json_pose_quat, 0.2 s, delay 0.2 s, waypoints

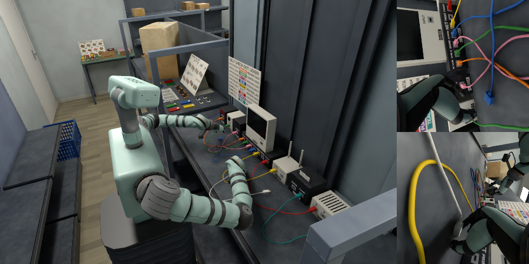R 515 72 13, 66 -2 -75, 3 100 0, 17, tips 12 19 104, 13 60 105, 5 36 62. L 523 389 70, 36 61 -71, -86 51 0, 21, tips 13 -16 104, 13 -62 105, 6 -37 62. Base. Camera -13 -774 882, 27 80 -53, 93 -36 -7
{"right": {"position": [0.515, 0.072, 0.013], "rotation": [0.355, 0.016, 0.935, -0.007], "gripper": 0.017, "thumb": [0.012, 0.019, 0.104], "index": [0.013, 0.060, 0.105], "middle": [0.005, 0.036, 0.062]}, "left": {"position": [0.523, 0.389, 0.070], "rotation": [0.334, -0.456, 0.803, 0.188], "gripper": 0.021, "thumb": [0.013, -0.016, 0.104], "index": [0.013, -0.062, 0.105], "middle": [0.006, -0.037, 0.062]}, "base": [0.000, 0.000, 0.000]}

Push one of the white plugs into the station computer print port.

{"right": {"position": [0.503, 0.072, 0.014], "rotation": [0.291, 0.002, 0.957, 0.001], "thumb": [0.013, 0.019, 0.104], "index": [0.013, 0.059, 0.105]}, "left": {"position": [0.522, 0.389, 0.070], "gripper": 0.020}, "base": [0.000, -0.001, 0.000]}
